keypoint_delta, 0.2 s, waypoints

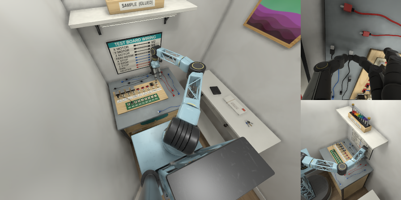R 39 844 918, -6 99 -8, 49 -5 -87, 9, tips 0 -19 176, 30 102 173, 0 13 178, -30 104 172. Base. Camera 900, 0 84 54, 100 0 0

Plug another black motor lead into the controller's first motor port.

R498483498503500492494501508t500513495i500495503m500481491r500496502 B500500500
